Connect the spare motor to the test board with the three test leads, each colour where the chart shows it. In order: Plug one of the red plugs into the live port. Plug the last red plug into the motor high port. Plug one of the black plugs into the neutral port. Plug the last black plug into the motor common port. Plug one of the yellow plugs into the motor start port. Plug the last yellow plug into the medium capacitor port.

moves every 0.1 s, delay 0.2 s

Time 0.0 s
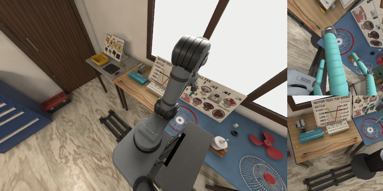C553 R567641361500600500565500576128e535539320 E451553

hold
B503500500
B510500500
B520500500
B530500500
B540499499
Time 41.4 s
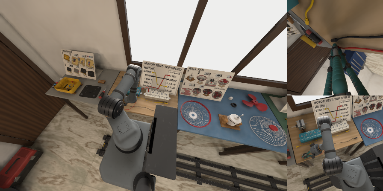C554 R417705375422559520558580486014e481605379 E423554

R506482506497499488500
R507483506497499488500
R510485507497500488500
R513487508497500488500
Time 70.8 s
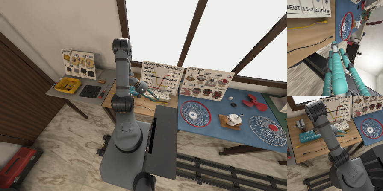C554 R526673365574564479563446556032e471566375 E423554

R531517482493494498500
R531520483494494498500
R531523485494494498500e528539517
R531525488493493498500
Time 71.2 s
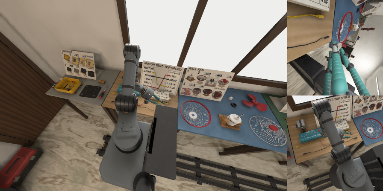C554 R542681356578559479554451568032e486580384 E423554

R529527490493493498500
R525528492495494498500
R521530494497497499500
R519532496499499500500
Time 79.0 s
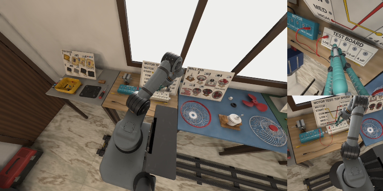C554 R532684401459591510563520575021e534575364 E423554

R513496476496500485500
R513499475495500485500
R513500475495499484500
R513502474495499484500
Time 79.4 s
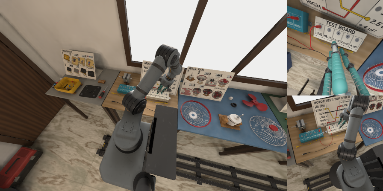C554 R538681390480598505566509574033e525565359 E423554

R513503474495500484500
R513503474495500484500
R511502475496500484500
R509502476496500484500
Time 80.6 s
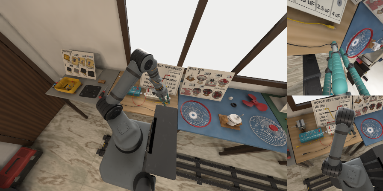C554 R551685364544589491562477575033e497568350 E423554

R507511487496500482500
R506512490496500483500
R504510494497500486500
R503506497498500490500
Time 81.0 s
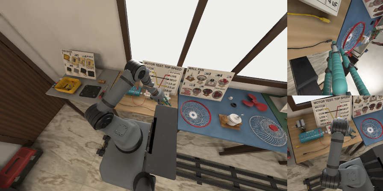C554 R553690358564576486555467577033e489580348 E423554

R502503499499500494500
hold
hold
hold
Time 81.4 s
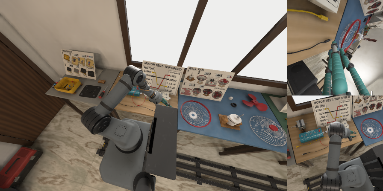C554 R555692357573567484551463577033e485590348 E423554

R502503498500499499500
R504507497500496497500
R506511495499494495500
R507514494499492494500
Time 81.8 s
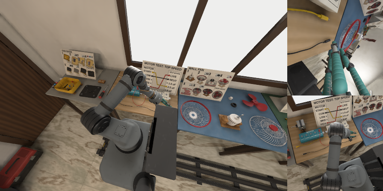C554 R555693356574566485550462578033e485590348 E423554

R507514495499491493500
R507514497500491493500
R506516499500493495500
R505516500499496497500
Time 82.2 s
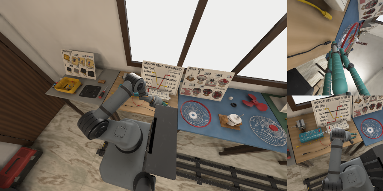C554 R558699354581559494536459584033e486599344 E423554

R504513500499498498500
R503509500500498498500
R501505499
hold
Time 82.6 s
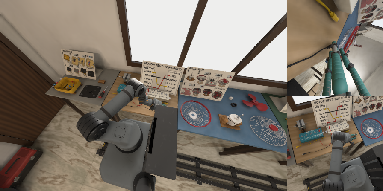C554 R560705354584555498530458586033e487608342 E423554

hold
R500502500500499500490
R500504499
R500505499500498500500
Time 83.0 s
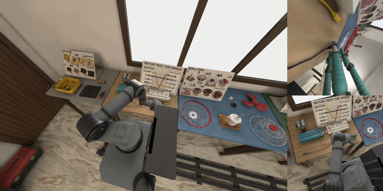C554 R561706354584554499528458586033e487610341 E423554

R500505500
R500505500500498500500
R500505500
R500505499500499501500
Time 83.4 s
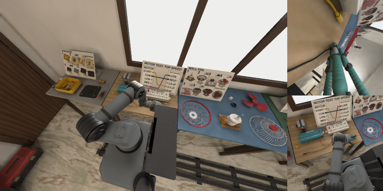C554 R561708354584554501526458587023e487611340 E423554

hold
R500506500500500501490
R500506500500500501490
R501505500499499501490
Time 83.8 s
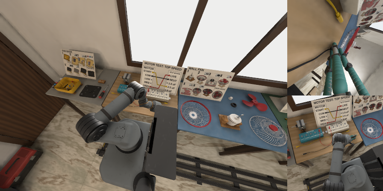C554 R561708354584554502525457587023e488611340 E423554

R501504502500499501483
hold
R501504502500499501500
hold
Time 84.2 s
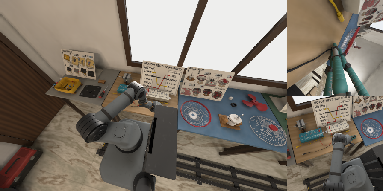C554 R561708353584554501526458587015e488612340 E423554

hold
R500500502500499502500
R500496502500500503500
R500490502501500504500
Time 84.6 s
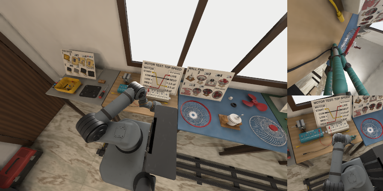C554 R561708353584554501526458587014e488612340 E423554

R500486502501500505500
R500487501500501506500
R500488502500501507500
R499489503501501508500
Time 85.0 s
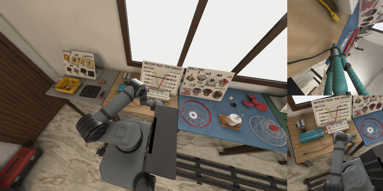C554 R561703354580560502529459587015e489603339 E423554

R498489504501501509500
R497490504501501509500
R497491505501501509500
R497493504501501507500
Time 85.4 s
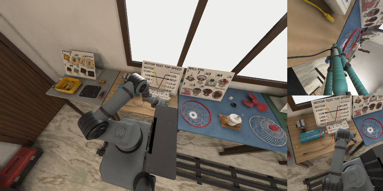C554 R560698356571570502535462586015e491592338 E423554

R498495502500501505500
R499497501500500503500
hold
hold
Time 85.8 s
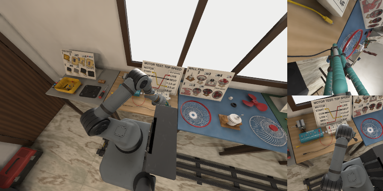C554 R559696357566576501539465585015e492587339 E423554

hold
hold
R499498503500501502500
R497496506500501505500
R496493509501501508500
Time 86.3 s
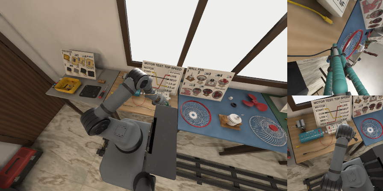C554 R558696357565576501540465585015e492586339 E423554

R494490512501501511500
R493489514501501512500
R493490516501501512500
R492490516501501512500
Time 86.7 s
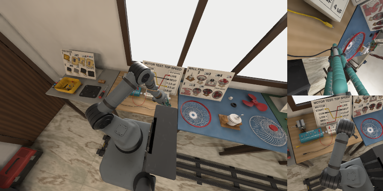C554 R556692361555583501545469584015e494580342 E423554

R492490516502501512500
R492492515502501513500
R492494514501501513500
R493496514501501512500
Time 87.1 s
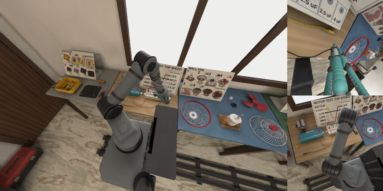C554 R552687369538592502552477582015e504566351 E423554

R493497513502501511500
R493498511502501510500
R494498509501501510500
R494498509501501510500
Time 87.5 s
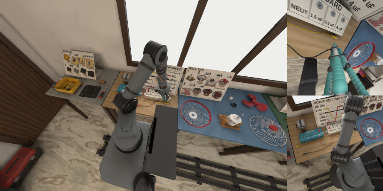C554 R549685375524597503556484581015e515560356 E423554

R493498509501501511500
R492498509502501511500
R489497512502501512500
R488497515502501513500e511504498
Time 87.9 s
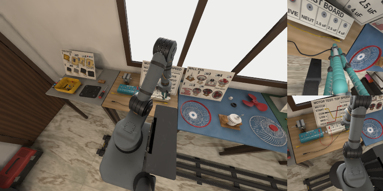C554 R547684379513599502559491580015e523558356 E423554

R489497516502501513500
R490497516502501513500
R490497515502501512500e509508504
R490498514502501512500
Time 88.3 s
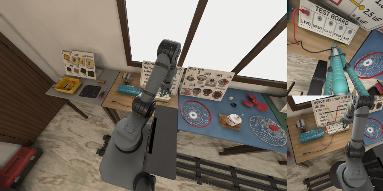C554 R542682386493600505561501579015e529560355 E423554

R489499515502502512500
R490498516502502512500e508514506
R491498516502501512500
R489499517501501511500
